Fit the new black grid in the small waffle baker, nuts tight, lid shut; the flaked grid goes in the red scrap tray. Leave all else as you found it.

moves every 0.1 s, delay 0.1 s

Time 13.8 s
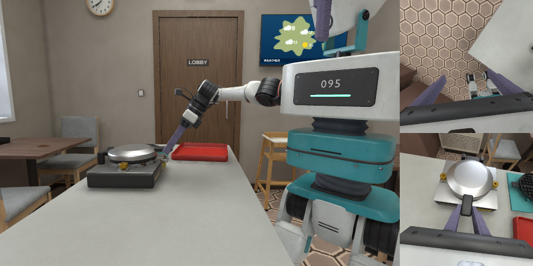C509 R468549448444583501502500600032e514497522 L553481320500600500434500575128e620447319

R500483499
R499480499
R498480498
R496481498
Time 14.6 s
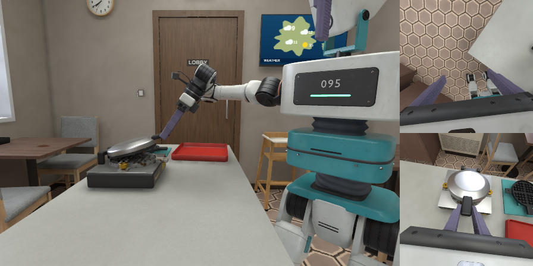C509 R465534448444583501502500600032e512494520 L553481320500600500434500575128e620447319

R491483498
R490481498
R490481498
R490482498
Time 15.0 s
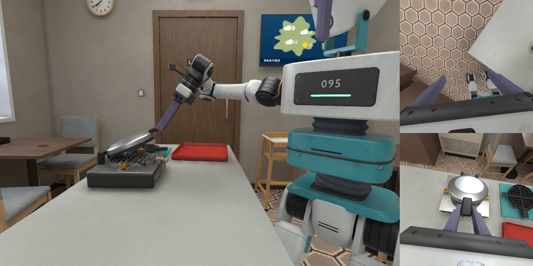C509 R462527448444583501503500600032e511492519 L554481320500600500434500575128e620447319

R489482498
R489481498
R488481498
R487482497
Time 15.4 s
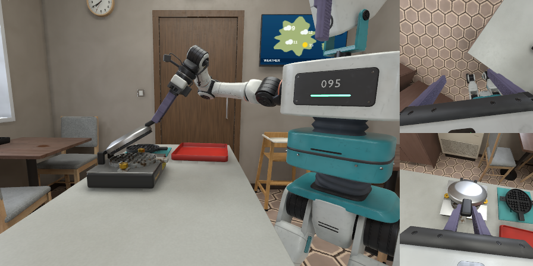C509 R458520449444583501502500600032e509489517 L554481320500600500434500575128e620447319

R487484497
R486484497
R486485497
R485486498
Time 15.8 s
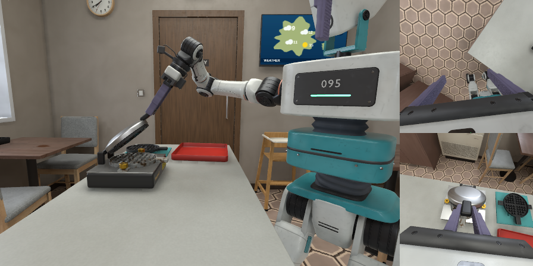C509 R453514449444583501502500600032e508486515 L554481320500600500434500575128e620447319

R485486498
R484487498
R484488499
R484489499
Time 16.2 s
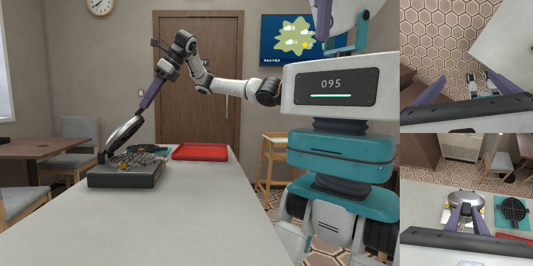C509 R447508449444583501502500600032e506484513 L554481320500600500434500575128e620447319

R483489499
R482490499
R483491499
R484491499
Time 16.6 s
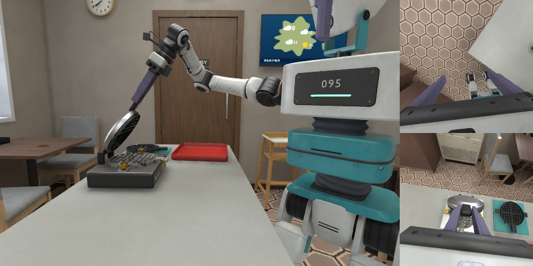C509 R440503449444583501502500600032e505481510 L554481320500600500434500575128e620447319

R489495499
R495498499
hold
hold
R494497498500499499496
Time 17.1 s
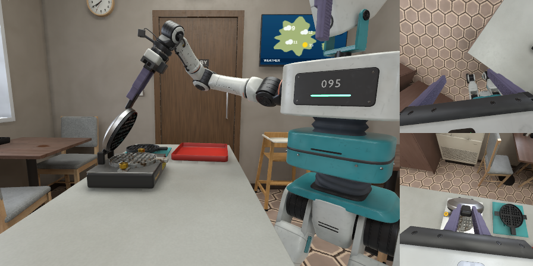C509 R438502449444583501502500600032e504480509 L554481320500600500434500575128e620447319

R489494498500499496505e498488492
R487494498500499494500
R487494498499500494500
R488495498499500495500
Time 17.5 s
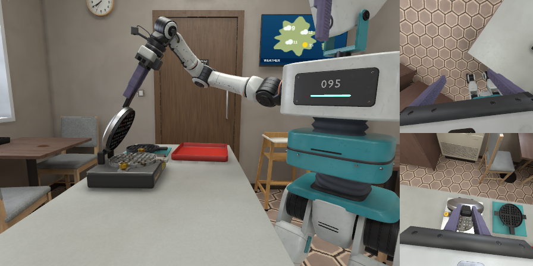C509 R434500449451587501502500600032e503475504 L554481320500600500434500575128e620447319

R487495498499500495500
R487496498500499494500
R487497498500499494500
R487497498500499494500
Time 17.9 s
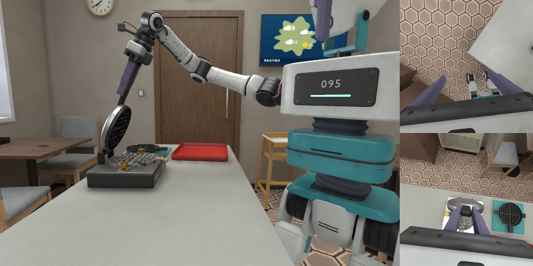C509 R429498449460592501502500600032e500470497 L554481320500600500434500575128e620447319

R486498499499500495500
R486498498499500497500
R485498498
R484498498500499502500
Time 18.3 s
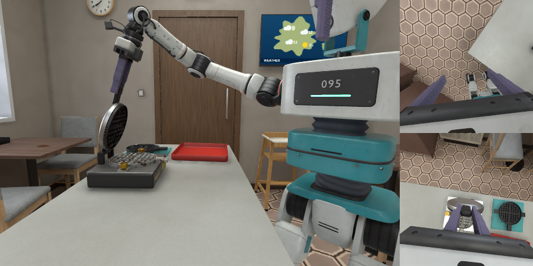C509 R423497449468595500503500600032e498467489 L554481320500600500434500575128e620447319

R484498497
R484499497
R484499497
R484500497
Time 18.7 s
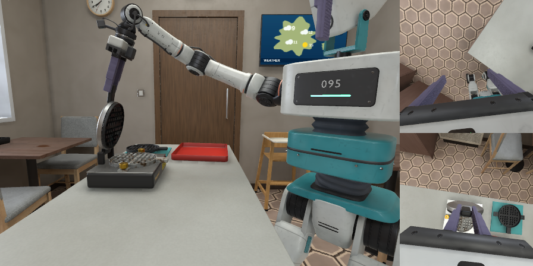C509 R418496450467595501503500600032e497465483 L554481320500600500434500575128e620447319

R483500497
R483501497
R485501497
R490501497
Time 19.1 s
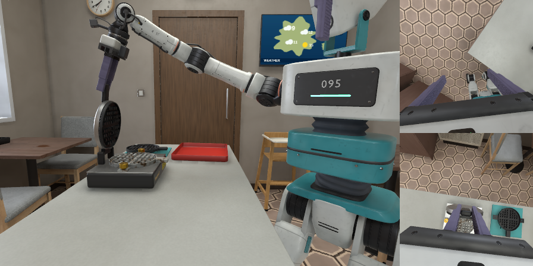C509 R412495450467594501503500600032e496464475 L554481320500600500434500575128e620447319

hold
hold
hold
R494500497500499502507
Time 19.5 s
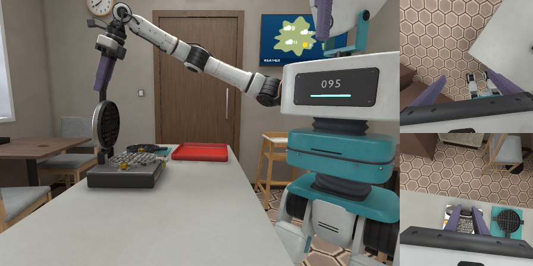C509 R410495450467594501502500600032e496464474 L554481320500600500434500575128e620447319

R491499496500499503500
R490499497500499504500
R489499497500499505500
R489499497500499505500
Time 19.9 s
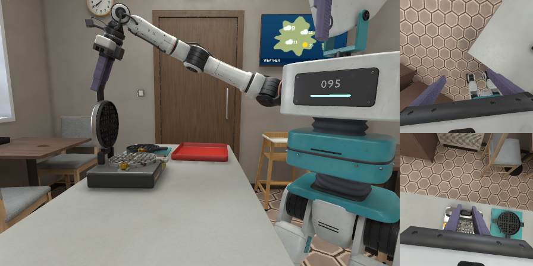C509 R407495450463593501502500600032e496464473 L554481320500600500434500575128e620447320

R489499497500499504500
R489499497500499504500
R489499497500499504500
R489500497500500504500
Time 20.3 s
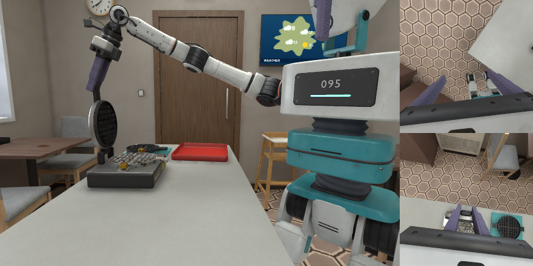C509 R402496450459591501502500600032e496464471 L554481320500600500434500575128e620447320

R489500497500500504500
R489500496500499504500
R490500496500499504500
R490501496500499504500
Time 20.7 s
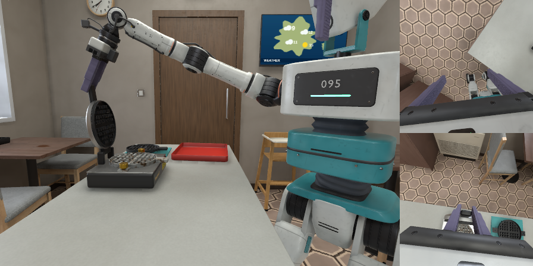C509 R398496450455589501502500600032e495465469 L554481320500600500434500575128e620447320

R491501497500499504500
R494501497
hold
hold
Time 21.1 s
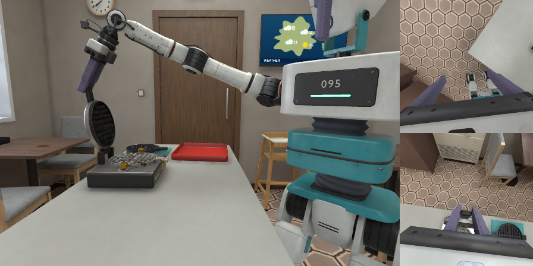C509 R396496450452588501502500600032e495466470 L554481320500600500434500575128e620447319

R496500496500499502508
R493500497500499503500
R492500497500499504500
R492500497500499504500
R493501496500499503500
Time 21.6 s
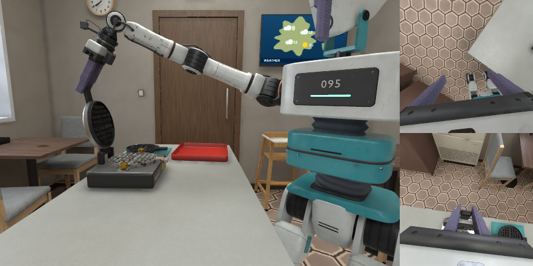C509 R394497450449586501502500600032e495467471 L554481320500600500434500575128e620447319

R493502496500499503500
R494502496500499504500
R494502497
R496502497500499502500
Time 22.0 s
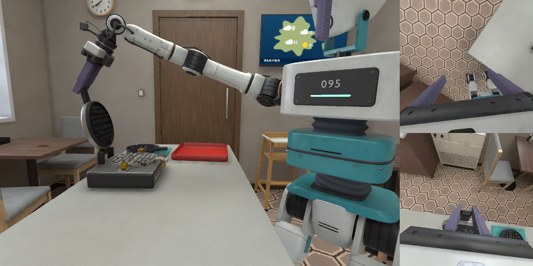C509 R391497450445584501502500600032e494468472 L554481320500600500434500575128e620447319

hold
R499502497
R499501497
R499502497500499500520
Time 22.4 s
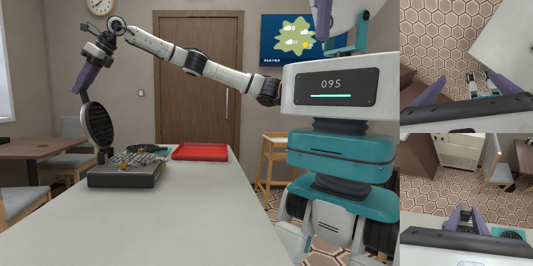C509 R390497450444583501502500600032e494468473 L554481320500600500434500575128e620447319

hold
hold
hold
hold
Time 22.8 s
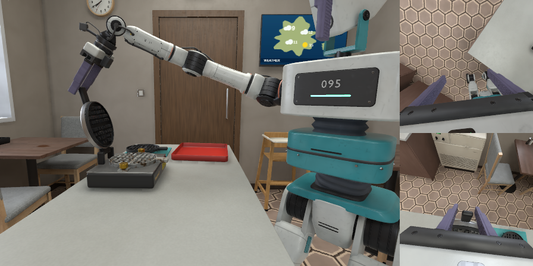C509 R390498449444583501501500600052e494468473 L554481320500600500434500575128e620447319

R500501501
hold
hold
hold
R508497501
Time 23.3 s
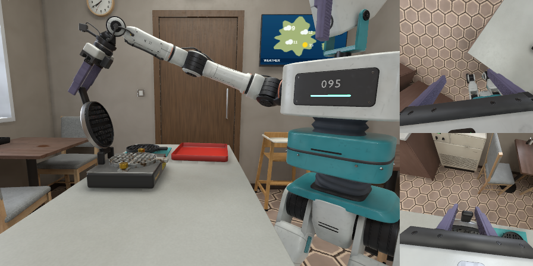C509 R390498449444583500501500600052e494468473 L554481320500600500434500575128e620447319

R516495501
R520494501
R522496500500500499500
R529499495500500494500
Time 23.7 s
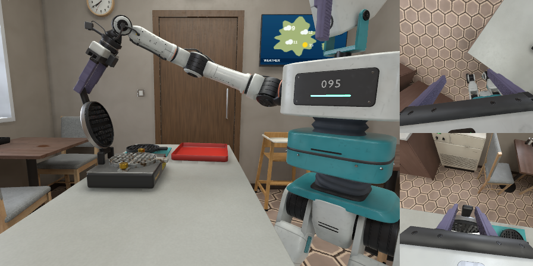C509 R397496449444583501501500600052e496468484 L554481320500600500434500575128e620447319

R536502491500500488500
R538503488499500486500
R536503487499501485497
R530511486500502486500
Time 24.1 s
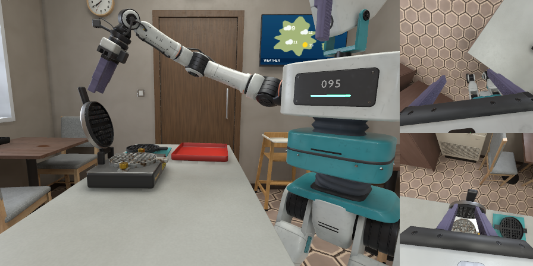C509 R412497445458591500502501600052e497466484 L554481320500600500434500575128e620447319

R523519484500504486500
R520522483499505487500
R520521483498505487500
R520520485499505487500
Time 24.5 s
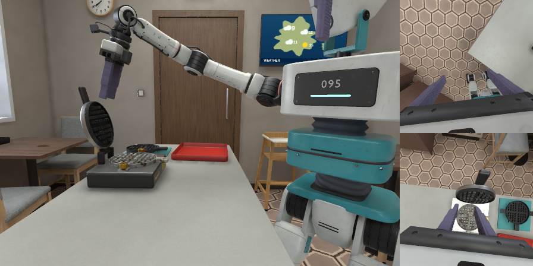C509 R422504438477597501508501600049e495467477 L554481320500600500434500575128e620447319

R520519485499505487500
R521519486499505487500
R521519487499505488500
R516523488499509493500e498506500
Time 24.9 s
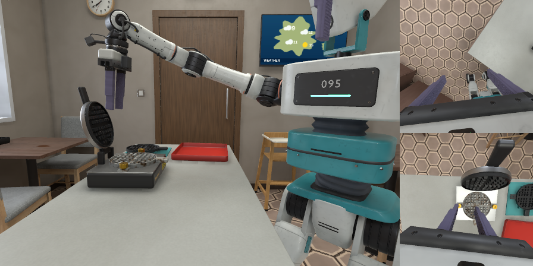C509 R431513432496600500516500599049e493470470 L554481320500600500434500575128e620447319

R510527489499512498500
R507528492499514499500
R507528492500514499500
R507528491500514500500
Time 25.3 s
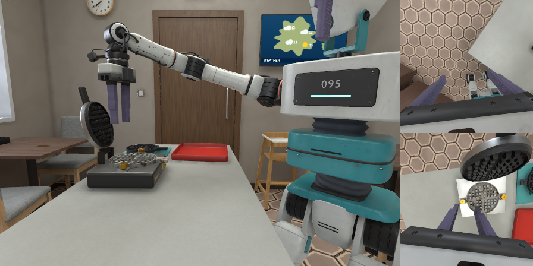C509 R436524427500600499534500594049e492474474 L554481320500600500434500575128e620447320

R508529490500514500500
R507529491499514500500
R505526493499513500500
R503516497500508500500
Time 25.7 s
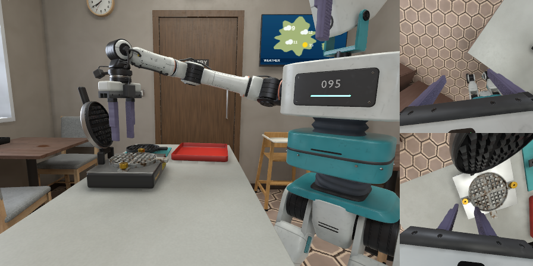C509 R439537423500600500553500584049e492479476 L554481320500600500434500575128e620447320

R502505499500503500500
hold
hold
R499503500500508500495
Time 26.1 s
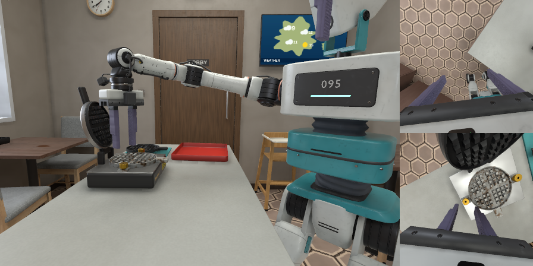C509 R439540423500600500558500582049e492479477 L554481320500600500434500575128e620447320

R498506500500516500500
R498508500500519500500
R498508500500519500500
R499508500500518500500
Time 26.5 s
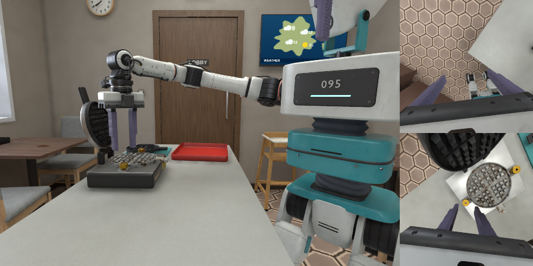C509 R439543423500600500575500566044e491480476 L554481320500600500434500575128e620447320

R500508500500518500500
R499508500500519500500
R498508500500519500500
R499508500500519500500e500498499
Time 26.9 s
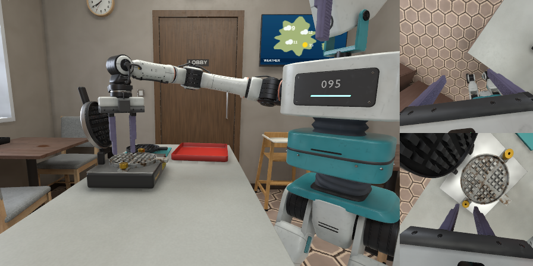C509 R438546423500600500591500542044e491482476 L554481320500600500434500575128e620447320

R499508500500519500500
R499507499500519501500
R499507499500520500500
R499504500499530500500
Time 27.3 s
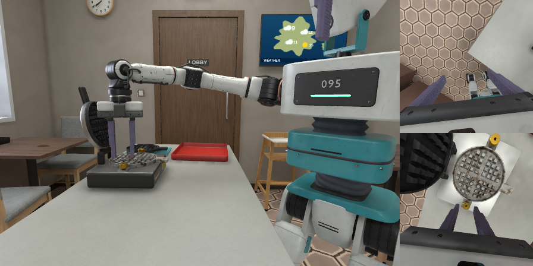C509 R438550423500600500599500514044e491482475 L554481320500600500434500575128e620447319

R500501500499540500500
R500500500500545500500
R500501500501546500500
R500501500500545500500
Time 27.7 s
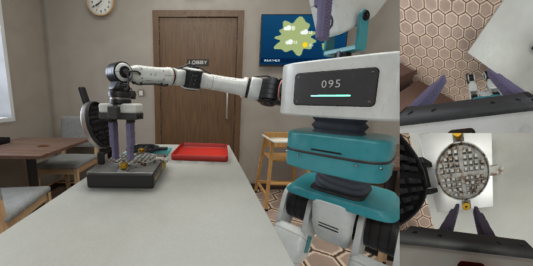C509 R438550423500600500589500455044e491482475 L554481320500600500434500575128e620447319

R500500500500542501500
R500500500500527500500
R500500500
R500500500500501500500
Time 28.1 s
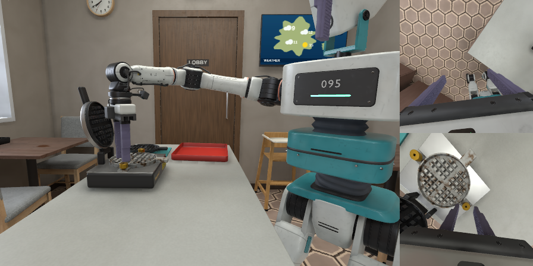C509 R438550423500600500557500418044e491482475 L554481320500600500434500575128e620447319

hold
hold
R500500500500519500500e500496498
R500500500500539500500
